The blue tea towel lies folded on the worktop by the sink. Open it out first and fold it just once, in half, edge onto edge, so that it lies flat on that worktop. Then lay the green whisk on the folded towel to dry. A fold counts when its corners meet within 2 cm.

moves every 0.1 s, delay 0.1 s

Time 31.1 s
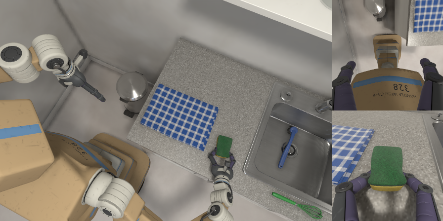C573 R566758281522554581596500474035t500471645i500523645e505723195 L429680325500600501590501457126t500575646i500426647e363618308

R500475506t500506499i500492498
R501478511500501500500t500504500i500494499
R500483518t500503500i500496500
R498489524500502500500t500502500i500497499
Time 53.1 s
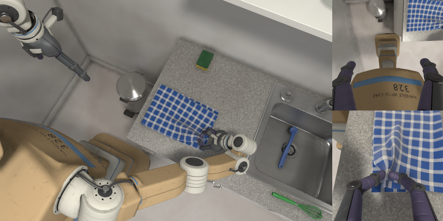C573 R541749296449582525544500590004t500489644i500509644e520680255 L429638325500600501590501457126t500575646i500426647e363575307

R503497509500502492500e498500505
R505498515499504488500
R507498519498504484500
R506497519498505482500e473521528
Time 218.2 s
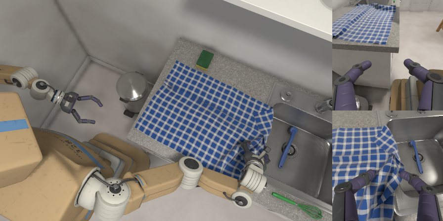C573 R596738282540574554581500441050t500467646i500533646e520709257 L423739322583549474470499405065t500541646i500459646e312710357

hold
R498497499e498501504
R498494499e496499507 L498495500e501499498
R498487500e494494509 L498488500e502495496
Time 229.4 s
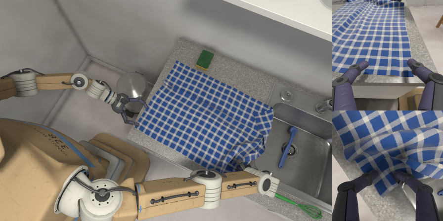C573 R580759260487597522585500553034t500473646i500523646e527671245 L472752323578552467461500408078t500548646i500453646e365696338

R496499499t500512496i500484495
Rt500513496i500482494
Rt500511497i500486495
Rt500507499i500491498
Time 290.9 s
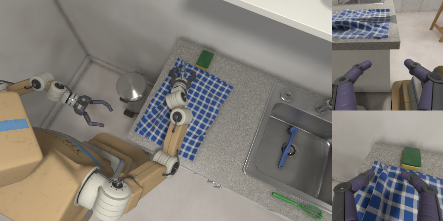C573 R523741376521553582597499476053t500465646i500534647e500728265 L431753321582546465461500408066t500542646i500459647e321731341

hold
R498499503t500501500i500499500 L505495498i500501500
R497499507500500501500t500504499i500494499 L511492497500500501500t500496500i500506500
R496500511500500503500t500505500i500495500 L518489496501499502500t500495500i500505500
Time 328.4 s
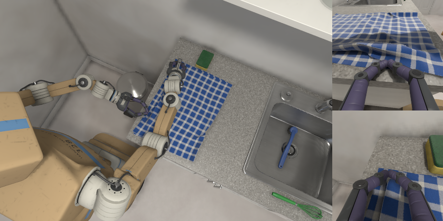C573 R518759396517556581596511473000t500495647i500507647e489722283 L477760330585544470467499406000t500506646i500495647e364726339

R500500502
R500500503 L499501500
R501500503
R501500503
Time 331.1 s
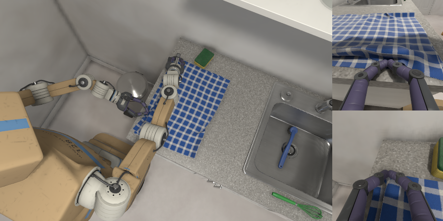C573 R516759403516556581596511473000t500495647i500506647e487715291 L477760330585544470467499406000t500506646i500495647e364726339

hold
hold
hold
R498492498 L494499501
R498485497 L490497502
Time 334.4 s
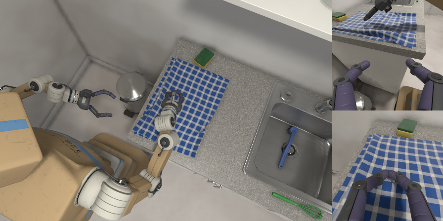C573 R514752351525558578595500469000t500494646i500506647e482742247 L437747333588546491490500400072t500545646i500456647e324735336

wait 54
R501511498
R501521497500501499500
R501517496
hold
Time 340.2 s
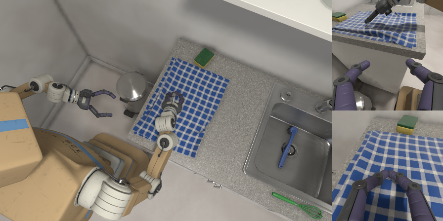C573 R514756351525558578595500469000t500494646i500506647e481743245 L437747333588546491490500400072t500545646i500456647e325735336

R500499499500500500500 L499499499
R499498500
hold
hold
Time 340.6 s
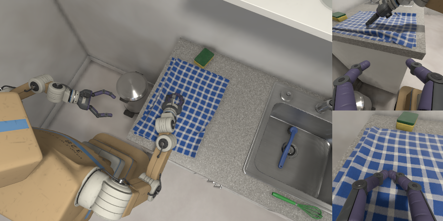C573 R515758350526558577595500469000t500494646i500506647e481743244 L437747333588546491490500400072t500545646i500456647e325735336

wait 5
R499499499
R499500499
R499501499
hold
R500500499
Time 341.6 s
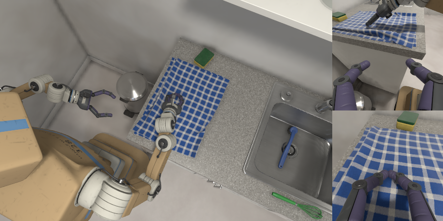C573 R514759350526558577595500469000t500494646i500506647e481743244 L437747333588546491490500400072t500545646i500456647e325735336

R500500499
R499500499
R497500500
R494500501t500512495i500484492
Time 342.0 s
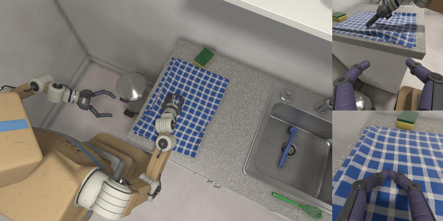C573 R515759350526558577595500469000t500494646i500506647e481743243 L437747333588546491490500400072t500545646i500456647e325735336

R491501502
R489501502
R489501502
R489500502
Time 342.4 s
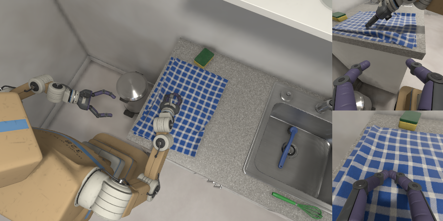C573 R511759351526558578595500469000t500496646i500507648e479743243 L437747333588546491490500400072t500545646i500456647e325735336

R490500502
R490500502
R489501502
R489500502
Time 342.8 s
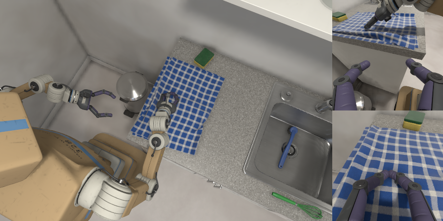C573 R508759352526558578595500469000t500496646i500507648e478744244 L437747333588546491490500400072t500545646i500456647e325735336

R489500502
R489500503
R489500503
R489500502
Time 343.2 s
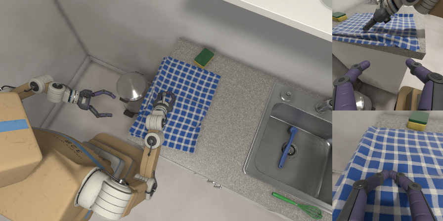C573 R504759354526558578595500469000t500496646i500507648e477744244 L437747333588546491490500400072t500545646i500456647e325735336

R489500502
R490500502
R490500502
R490500502
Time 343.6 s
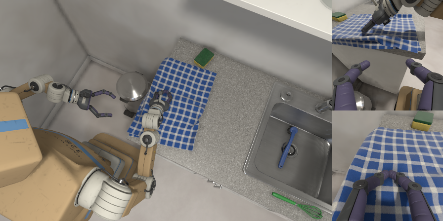C573 R500759355526558578595500469000t500496646i500507648e476744245 L437747333588546491490500400072t500545646i500456647e325735336

R489500502
R489500502
R491500502
R495500501
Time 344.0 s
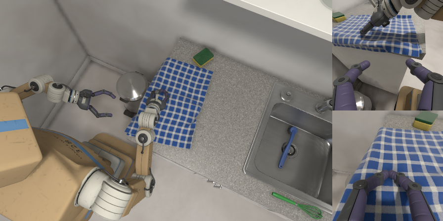C573 R496759356526558578595500469000t500496646i500507648e475744246 L437747333588546491490500400072t500545646i500456647e325735336

hold
hold
hold
hold
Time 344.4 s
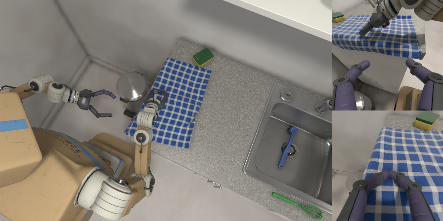C573 R495759356526558578595500469000t500496646i500507648e475744246 L437747333588546491490500400072t500545646i500456647e325735336

hold
hold
hold
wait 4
R501491499
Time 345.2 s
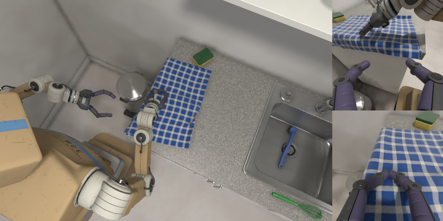C573 R495759356526558578595500469000t500496646i500507648e475744246 L437747333588546491490500400072t500545646i500456647e325735336

R504484499
R511482500500501500500
R518487499500502500500
R528491498500503500500
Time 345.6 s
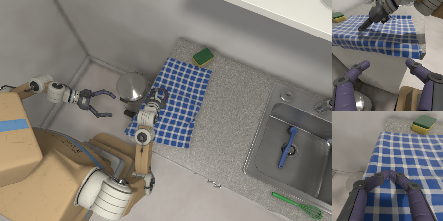C573 R498754357526558577595500468000t500496646i500507648e475744248 L437747333588546491490500400072t500545646i500456647e325735336

R536494497500503500500t500503498i500492497
R541495496500503500500
R542497495500503500500t500504498i500491497e507496512
R542498494500503500500t500507497i500489495
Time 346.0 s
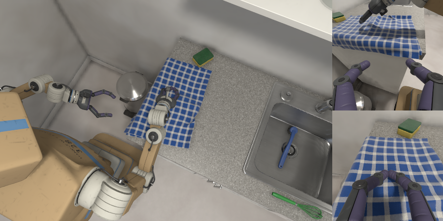C573 R511752356529558576593500464000t500494647i500507648e474743252 L437747333588546491490500400072t500545646i500456647e325735336

R543498494500503500500
R545500493500503500500t500506498i500491496
R544502492500504500500t500506497i500490495
R536504492500504500500i500491496
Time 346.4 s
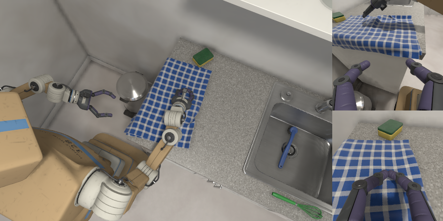C573 R532753353532558575592500460000t500494647i500506648e481740257 L437747333588546491490500400072t500545646i500456647e324735336

R525506494500503500500t500506497
R513510497500502499500t500507497i500488495e509498495
R505512498
R500508499
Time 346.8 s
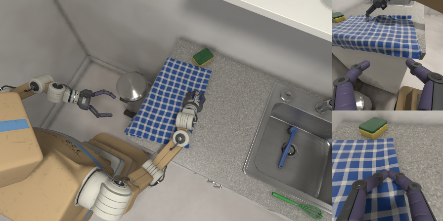C573 R541756352535558573590500457000t500494646i500506647e484740256 L437747333588546491490500400072t500545646i500456647e324735336

R499502499t500512495i500484492
R499499499
hold
hold
hold
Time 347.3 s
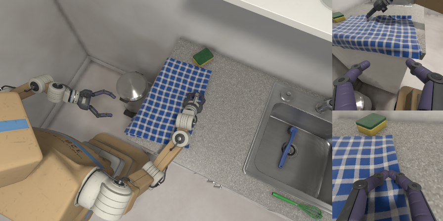C573 R541759352536558573590499457000t500495646i500506648e484740255 L437747333588546491490500400072t500545646i500456647e324735336

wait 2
R499499499
hold
R499500499
R499500500
R499500500
R499500499
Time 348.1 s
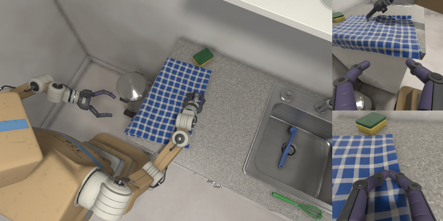C573 R541759352536558573590499457000t500495646i500506648e484740255 L437747333588546491490500400072t500545646i500456647e324735336

R499501499
hold
R502500497
R506500495
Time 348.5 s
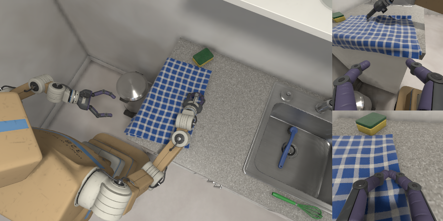C573 R541759352536558573590499457000t500496646i500506648e484740255 L437747333588546491490500400072t500545646i500456647e324735336

R509500493
R509500492
R509500492
R509500493
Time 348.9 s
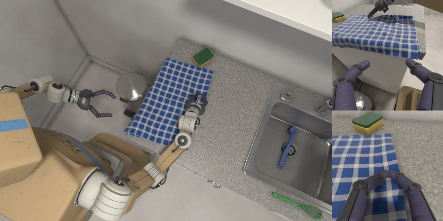C573 R545759349536558573590499457000t500495646i500506648e486739254 L437747333588546491490500400072t500545646i500456647e324735336

R509500493
R509500492
R509500492
R509500493
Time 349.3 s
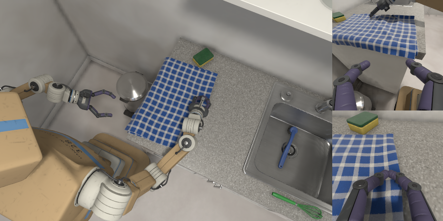C573 R548759347536558573590499457000t500495646i500506648e487739253 L437747333588546491490500400072t500545646i500456647e324735336

R510500493
R509500493
R509500492
R509500492
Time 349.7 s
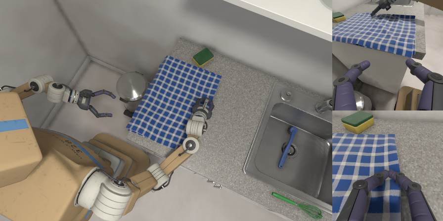C573 R553759344536558573590499457000t500495646i500506647e490738253 L437747333588546491490500400072t500545646i500456647e324735336

R509500493
R509500493
R506499495
R502499497
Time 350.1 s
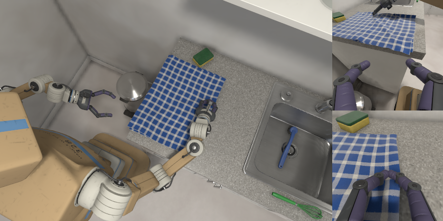C573 R556759342536558573590499457000t500495646i500506647e492737252 L437747333588546491490500400072t500545646i500456647e324735336

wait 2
R500500499
R503500498
R507499496
R509500495
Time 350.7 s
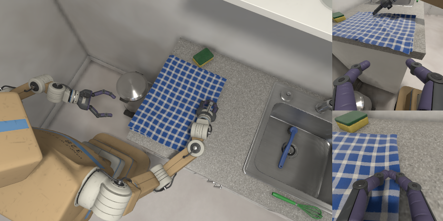C573 R557759342536558573590499457000t500495646i500506647e492737252 L437747333588546491490500400072t500545646i500456647e324735336

R509500495
R509500495
R509499495
R509499496
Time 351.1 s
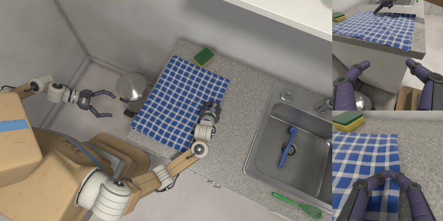C573 R561759340536558573590499457000t500495646i500506647e495736252 L437747333588546491490500400072t500545646i500456647e324735336

R509499496
R509499495
R509499495
R509499495
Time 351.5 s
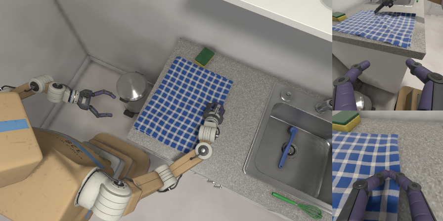C573 R565759339536558573590499457000t500495646i500506647e497734252 L437747333588546491490500400072t500545646i500456647e325735336

R509499496
R506499497
hold
hold
